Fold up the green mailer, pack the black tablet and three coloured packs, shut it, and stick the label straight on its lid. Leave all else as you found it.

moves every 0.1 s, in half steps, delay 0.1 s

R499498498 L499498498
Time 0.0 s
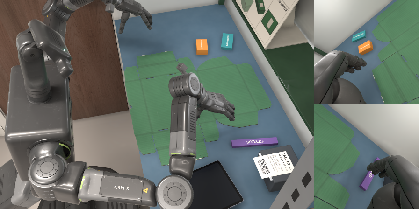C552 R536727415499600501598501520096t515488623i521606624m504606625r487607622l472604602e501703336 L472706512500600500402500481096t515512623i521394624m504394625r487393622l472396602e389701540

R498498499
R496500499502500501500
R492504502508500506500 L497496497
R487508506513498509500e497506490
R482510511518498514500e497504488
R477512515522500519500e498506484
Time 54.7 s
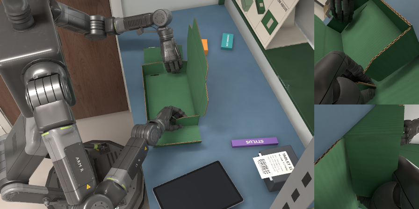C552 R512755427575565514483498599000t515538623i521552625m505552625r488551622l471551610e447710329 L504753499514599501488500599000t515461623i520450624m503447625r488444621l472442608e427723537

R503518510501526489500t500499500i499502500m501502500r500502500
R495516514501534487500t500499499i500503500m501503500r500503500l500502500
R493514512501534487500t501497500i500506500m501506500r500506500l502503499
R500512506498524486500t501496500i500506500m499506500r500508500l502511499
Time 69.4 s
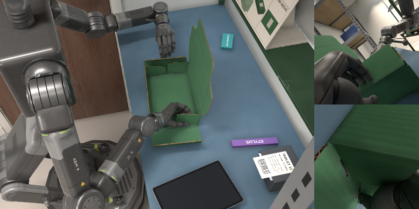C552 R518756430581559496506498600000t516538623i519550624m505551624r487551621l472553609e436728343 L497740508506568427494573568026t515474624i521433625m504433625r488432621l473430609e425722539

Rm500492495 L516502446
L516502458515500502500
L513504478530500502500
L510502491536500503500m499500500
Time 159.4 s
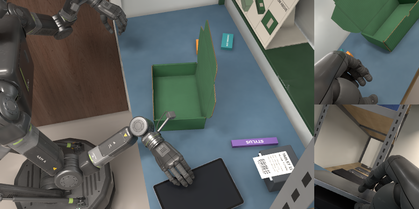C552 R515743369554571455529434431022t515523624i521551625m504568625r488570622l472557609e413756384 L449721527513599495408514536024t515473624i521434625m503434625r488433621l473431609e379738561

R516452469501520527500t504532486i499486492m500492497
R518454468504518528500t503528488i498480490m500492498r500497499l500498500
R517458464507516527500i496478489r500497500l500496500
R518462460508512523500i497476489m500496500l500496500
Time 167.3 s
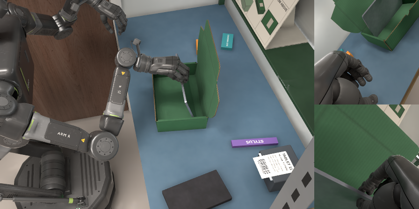C552 R514721457556583498583444496009t514529624i521550625m504556623r488558621l473554609e444730392 L449721527513599495408514536024t515473624i521434625m503434625r488433621l473431609e379738561

R495502497501500502500i500507500m500501500r500502500l500503500
R476516494500494506500i500510500m500503502r500503500l500507500
R459532493501490512500t501500500i500507499m500505502r500504501l499509500
R461540492501490518500t500498501i500506500m500506502r500504501l500508500
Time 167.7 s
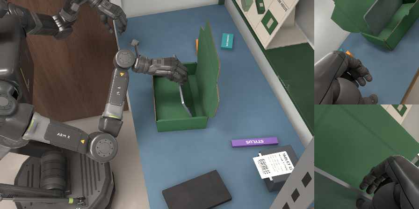C552 R511723457553584499584447498017t515528624i521561626m504559624r488561621l473560609e443731392 L449721527513599495408514536024t515473624i521434625m503434625r488433621l473431609e379738561

R474542495501492525500m500505501r500504500l499506500
R487544497500494529500t500493500i500507499m500509500r500508500l500509500
R494546500500494531500t500498500i500503500m500504500r500503500l500503500e501500502
R496542499499494527500t501494499i500507500m500507500r500506500l500506500
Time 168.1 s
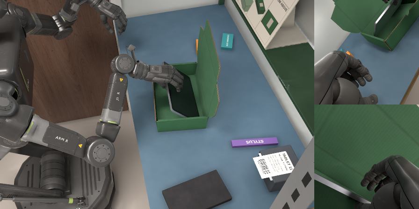C552 R506733456538593502593462503031t515521625i521567625m504567625r488568621l473570609e441734390 L449721527513599495408514536024t515473624i521434625m503434625r488433621l473431609e379738561

R495538497499496519500t501497499i500504500m500504500r500503500l500503500
R493538498500498515500t501492499i500508500m500508500r500509500l500509500
R491538498501498510500t500497500i500504500m500504500r500504500l500504500
R487540497500498508500t500493500i500507500m500507500r500508500l500507500
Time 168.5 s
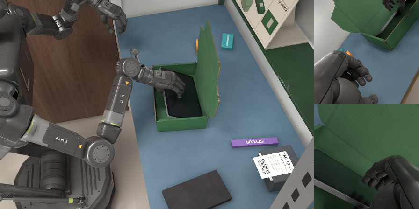C552 R504742456525597502597475505047t516513624i521574626m504574625r488575622l473577609e440735390 L449721527513599495408514536024t515473624i521434625m503434625r488433621l473431609e379738561

R484546496500500508500i500504500m500504500r500504500l500504500
R491548496499500513500t499492500i500508500m500509500r500508500l500507500
R498544499500500515500t499497500i500504500m500504500r500504500l500504500
R502532501500500521500t499492499i500508500m500508500r500508500l500507499
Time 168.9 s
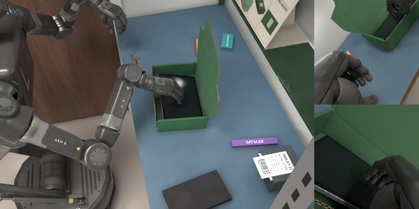C552 R502751456518598502598482506062t516505624i521582626m504582625r487582622l473585609e437739389 L449721527513599495408514536024t515473624i521434625m503434625r488433621l473431609e379738561

R506514500498500523500t499495499i500505500m500504500r500505500l500505500
R506500500500500521500t499491499i500509500m500510500r500509500l500505499
R504488499500500515500t499488499i500512500m500515501r500511500l500507498
Rt500488499m500510500l499508497
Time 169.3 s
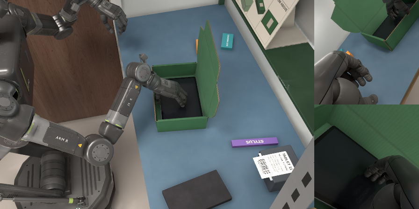C552 R503754457503600502600497506080t515496624i521591626m504591625r487591622l473591608e439737393 L449721527513599495408513536024t515473624i521434625m503434625r488433621l473431609e379738561

R499494498t500494500
hold
Rr500501500
hold
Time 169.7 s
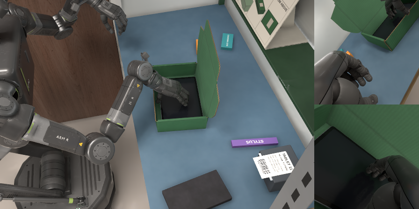C552 R504753456502600501600498505091t515493624i521599626m504599625r487598622l472598606e440736393 L449721527513599495408513536024t515473624i521434625m503434625r488433621l473431609e379738561

R498472499e518476491
R498430499t501495499e537450490
R493396498e541442499
R481386497e536446509
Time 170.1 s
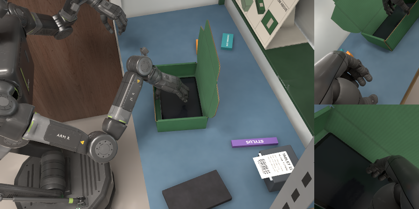C552 R503744456502600501600498505093t515490624i521599626m504599625r487599622l472598606e443731392 L449721527513599495408514536024t515473624i521434625m503434625r488433621l473431609e379738561

R466402480500492500500t500498499e529452476
R453432449501478498500t500504501e509474429
R448464417503466495500t500506501e485500394
R450480400503460495500t500506501
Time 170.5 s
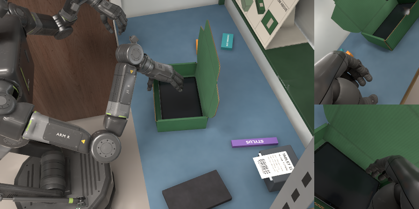C552 R496728451503600502599496515093t515491624i521599626m504599625r487599622l472598606e448722387 L449721527513599495408514536024t515473624i521434625m503434625r488433621l473431609e379738561

R454486392503460495500
R456490392503460495500
R456490394502460493500
R456490394502460493500
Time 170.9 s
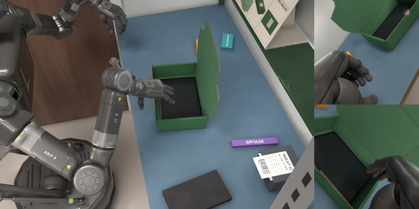C552 R487725430507600505591492542088t515495624i521599626m504599625r487599622l472598606e440725362 L449721527513599495408514536024t515473624i521434625m503434625r488433621l473431609e379738561

R456490394503460495500
R456490394503460495500
R465490416503468495500
R482494457501484498500
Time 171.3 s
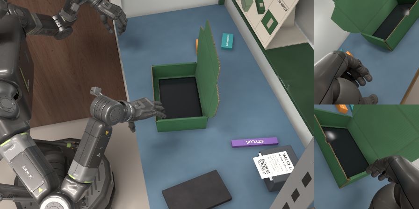C552 R479723408510599509575487565088t515495624i521599626m504599625r487599622l472598606e422722338 L449721527513599495408514536024t515473624i521434625m503434625r488433621l473431609e379738561

R495498489
hold
hold
hold
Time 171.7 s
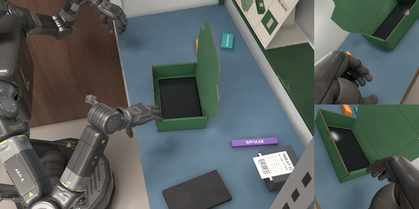C552 R478723406510599510572486568088t515495624i521599626m504599625r487599622l472598606e417720333 L449721527513599495408513536024t515473624i521434625m503434625r488433621l473431609e379738561

hold
R498500501
R499500502
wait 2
R498498501
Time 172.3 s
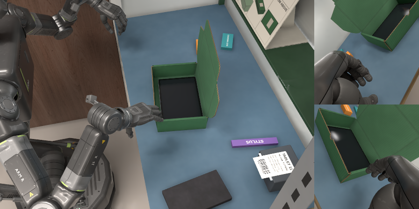C552 R478723406509599510573486567088t515495624i521599626m504599625r487599622l472598606e417720333 L449721527513599495408513536024t515473624i521434625m503434625r488433621l473431609e379738561

hold
B501500500
B509500500
B524500499
B537500498
B542500497
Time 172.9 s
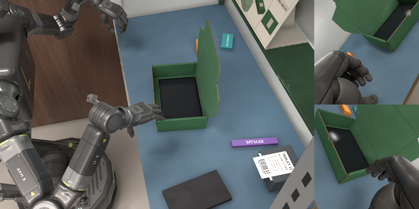C552 R480722406510599510573486567088t515495624i521599626m504599625r487599622l472598606e421720334 L452720527514599496408514536024t515473624i521434625m503434625r488433621l473431609e383738562

B537499498
B525499499
hold
hold
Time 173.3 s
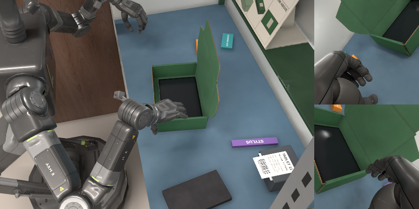C552 R499724409509599510573487567088t515495624i521599626m504599625r487599622l472598606e436720336 L471721530512599495408513536024t515473624i521434625m503434625r488433621l473431609e399738564

hold
hold
hold
hold
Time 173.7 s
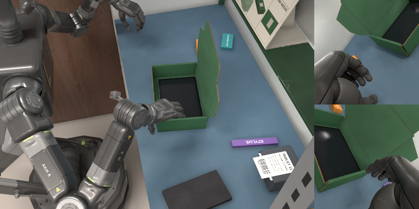C552 R496723408510599510573486567088t515495624i521599626m504599625r487599622l472598606e435720336 L468720529513599495408514536024t515473624i521434625m503434625r488433621l473431609e399738564

hold
hold
L538500502t500501500i500498500m501498500r500498500l500498500e512478515
L580506505t500507500i500493500m501492500r500493500l500493500e536470511
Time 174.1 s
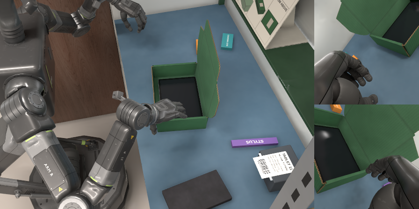C552 R497723408509599510573486567088t515495624i521599626m504599625r487599622l472598606e436720336 L469721530513599495408513536024t515473624i521434625m503434625r488433621l473431609e399738564

L606508508501496502500t500513500i500488500m500487500r500488500l500487500
L608508508501490502500t500516500i500484500m500484500r500484500l500484500
L608504508501486502500t500517500i500483500m500483500r500483500l500484499
L605504506501486504500m500489500
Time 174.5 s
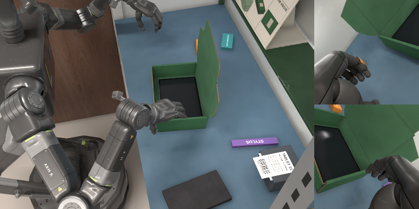C552 R497723408509599510573486567088t515495624i521599626m504599625r487599622l472598606e436720336 L488722531511599496407512534049t515485625i521421626m504421625r487421622l473418609e410732564

L605504504501486504500
L603506505502484501500
L603508505502484501500
L601508505501484502500
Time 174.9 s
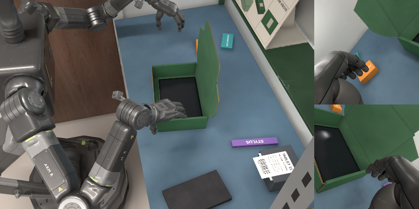C552 R497723408509599510573486567088t515495624i521599626m504599625r487599622l472598606e436720336 L509724532508600497403508524071t515496624i521410626m504410625r487409622l473408608e424727558

L601508505501484504500
L601510505503484503500
L601518503502486501500
L592530502502486501500
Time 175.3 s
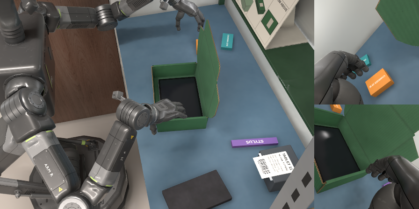C552 R497723408509599510573486567088t515495624i521599626m504599625r487599622l472598606e435720336 L530726534504600499401505513072t515497624i521410625m504410625r487409622l473408608e437719549

L563556501502490501500
L531574500502494499500
L509560502
L501524502
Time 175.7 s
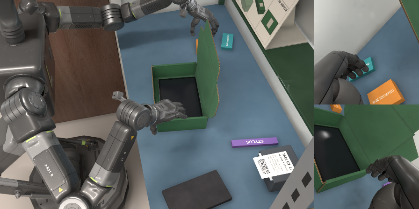C552 R497723408509599510573486567088t515495624i521599626m504599625r487599622l472598606e435720336 L544736534502600500400502507072t515497624i521410625m504410625r487409622l473408608e444714541

hold
hold
hold
L498524499500498500500
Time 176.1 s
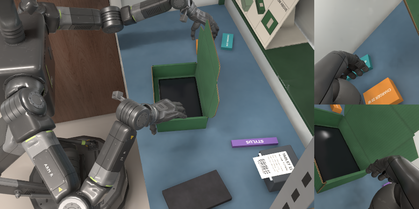C552 R497723408509599510573486567088t515495624i521599626m504599625r487599622l472598606e435720336 L544740534503600500400503506072t515497624i521410625m504410625r487409622l473408608e444716541

L495550497
L493556498498498501500
L494544502
L497536503
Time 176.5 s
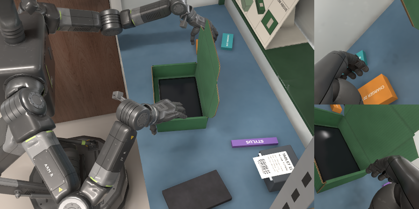C552 R497723408509599510573486567088t515495624i521599626m504599625r487599622l472598606e435720336 L544748533503600500400503505072t515497624i521410625m504410625r487409622l473408608e442720540

L497532503
L496518501
hold
L498498501
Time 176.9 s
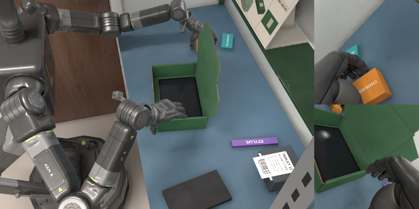C552 R497723408509599510573486567088t515495624i521599626m504599625r487599622l472598606e435720336 L543754534503600499400503505072t515497624i521410625m504410625r487409622l473408608e441722539

Lt500497500i500502500m500503500r500503500l500503501
Lt500495500i500504500m500505500r500505500l500505501
Li500504500m500505500r500505500
Lt500495500i500505500m500505500r500505500l500505500
Lt500496500i500505500m500505500r500505500l500505500
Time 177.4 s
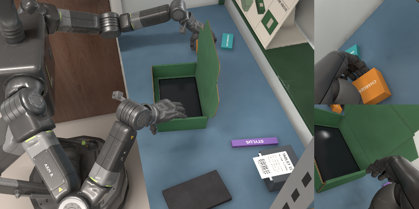C552 R497723408509599510573486567088t515495624i521599626m504599625r487599622l472598606e435720336 L543754534503600499400503505064t515493624i521413625m504414625r488414622l473413609e441722539

Lt500496500i500505500m500505500r500505500l500505500
Lt500496500i500505500m500505500r500505500l500505500
Lt500496500i500505500m500505500r500505500l500505500
Lt500496500i500505500m500505500r500505500l500505500
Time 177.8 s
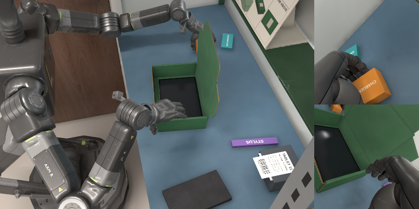C552 R497723408509599510573486567088t515495624i521599626m504599625r487599622l472598606e435720336 L543754534503600499400503505053t515488624i521419625m504420625r488420622l473419609e441722539

Lt500496500i500505500m500505500r500505500l500505500
L498494501t500501500i500505500m500499500r500505500l500505500
L496472501t500496500i500502500m500501500r500501500
L497446503t500485498i500505499m500503499r500501500
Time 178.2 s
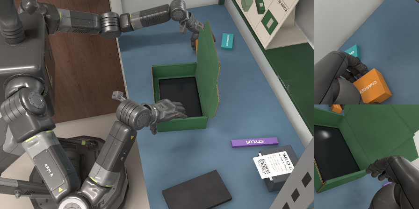C552 R497723408509599510573486567088t515495624i521599626m504599625r487599622l472598606e435720336 L543754534503600499400503505047t516487625i521424626m504424626r487425622l473426609e441722539

L499430502t501475495i500509498m500506498r500502500
L498434501t501474494i500512497m500506498r500503499
L498458501t500474494i500514497m500508498r500504499
L498482501m500509498l500502500
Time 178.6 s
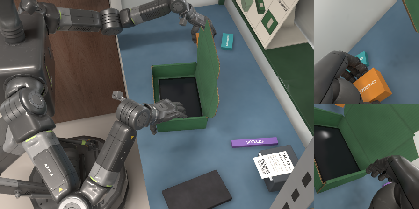C552 R497723408509599510573486567088t515495624i521599626m504599625r487599622l472598606e435720336 L543743534503600499400503505044t517484624i521424625m504425625r487425622l473427609e443718541

hold
hold
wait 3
L497496503t498475495l501502500
hold
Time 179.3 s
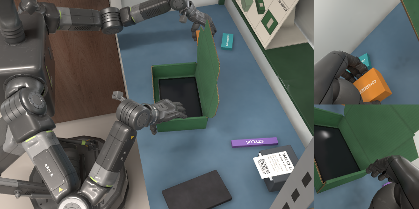C552 R497723408509599510573486567088t515495624i521599626m504599625r487599622l472598606e435720336 L543741534503600499400503505044t517484624i521425625m504425625r487426622l472427609e443717541

hold
hold
L491454498i500513498m501507499l500501500
L479418493500498500500
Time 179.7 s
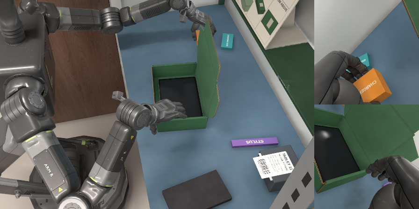C552 R497723408509599510573486567088t515495624i521599626m504599625r487599622l472598606e435720336 L543740534503600499400503505044t516484625i521425625m504426625r487426621l473427609e443717541

L448418477
L415458463500496500500t498476495i500512498l501501500
L397484456500496500500
L393494457501496502500
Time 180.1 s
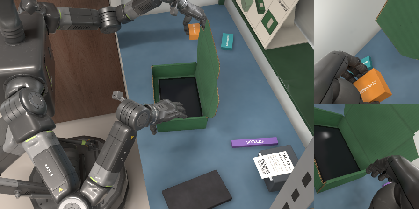C552 R497723408509599510573486567088t515495624i521599626m504599625r487599622l472598606e435720336 L531727528504600500400504503044t516484625i521425625m504425625r487426622l473427609e440719544

L394498454499496502500r501503500l500501500
L401500448499496502500
L419500431499496502500t499477495
L439500413501496502500m500507498
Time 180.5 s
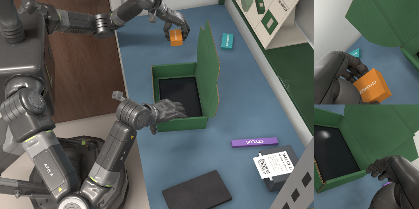C552 R497723408509599510573486567088t515495624i521599626m504599625r487599622l472598606e435720336 L511727519504600500400504500044t515484624i521425625m505425626r488426622l473427609e431729547

L463498396
L479498387499496502500
L488500383e534498437
L489504385500496500500e535482455
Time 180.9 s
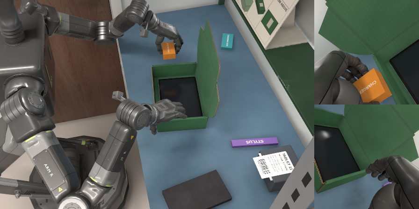C552 R497723408509599510573486567088t515495624i521599626m504599625r487599622l472598606e436720336 L505727497503600500400503497044t515484624i521425625m504425625r488426622l473427609e434733539

L489510391e534468474
L489524401500498500500e532464487
L492556432e512480507
L495582466e490508515
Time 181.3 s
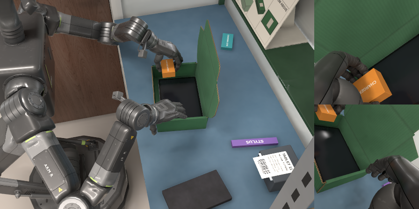C552 R497723408509599510573486567088t515495624i521599626m504599625r487599622l472598606e435720336 L503731476503600501400503495044t515484624i521425625m504425625r488426622l473427609e441727532

L495564491e482518511
hold
hold
hold
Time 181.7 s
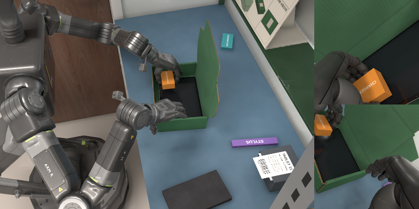C552 R497723408509599510573486567088t515495624i521599626m504599625r487599622l472598606e436720336 L503741473503600500400503495044t515484624i521425625m504425625r488426622l473427609e439729534

hold
L501516502
L502532501
L502538501500498500500
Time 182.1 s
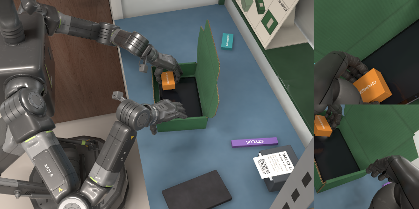C552 R497723408509599510573486567088t515495624i521599626m504599625r487599622l472598606e435720336 L503744473503600500400503495044t515484624i521425625m504425625r488426622l473427609e439729534

L502530501
L502526501
L502522501t500482497i500509499m500505499r500503499l501501500
L499514502t500494500i500503500m500502500r500501500
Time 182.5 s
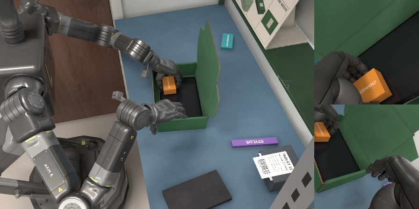C552 R497723408509599510573486567088t515495624i521599626m504599625r487599622l472598606e436720336 L504750473503600500400503494044t515485624i521425625m504425625r488426622l473427609e436732534

L498504501t500501500i500499500m500499500r500499500l500499500
Lt500501500i500499500m500499500r500498500l499498500
Lt499501500i500498500m500498500r500498500l499497500
Lt500502500i500498500m500498500r500497500l500497500
Lt500505500i500494500m500494500r500493500l500494500
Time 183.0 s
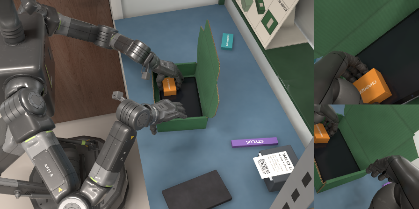C552 R497723408509599510573486567088t515495624i521599626m504599625r487599622l472598606e436720336 L504752473503600500400503494048t515487625i521423626m504424626r488424622l473425609e436733534

Lt500507500i500492500m500491500r500490500l501491500
Lt500504500l500492500
hold
L499492502l500497500
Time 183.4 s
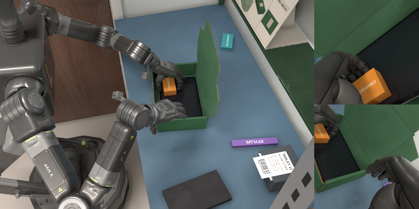C552 R497723408509599510573486567088t515495624i521599626m504599625r487599622l472598606e436720336 L504752473503600500400503494062t515493625i521415626m504415626r488414622l473415609e436733534

L499462502l500498500
L501430502t500499500
L498410501e534458495
L494410500e538444502
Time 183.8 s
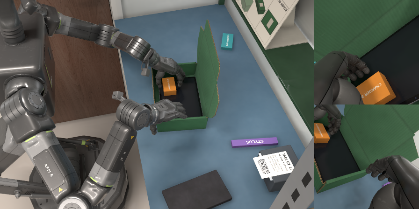C552 R497723408509599510573486567088t515495624i521599626m504599625r487599622l472598606e436720336 L504745473503600500400503494063t515493625i521415626m504414626r488413622l473412609e438731533

L477412498e534440509
L464424497e523454508
L469452500
hold
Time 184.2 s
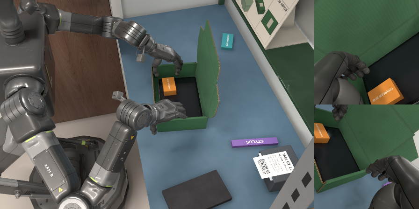C552 R497723408509599510573486567088t515495624i521599626m504599625r487599622l472598606e436720336 L501728472504600500400504494063t515492625i521415626m504414626r488413622l473412609e444720534

hold
hold
hold
B501501499
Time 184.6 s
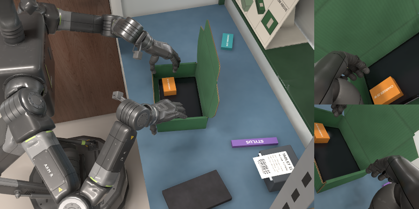C552 R497723408509599510573486567088t515495624i521599626m504599625r487599622l472598606e435720336 L499726472503600500400503494063t515492625i521415626m504414626r488413622l473412609e445719534

B505505489
B512514472
B520522455
L502500508 B525527446
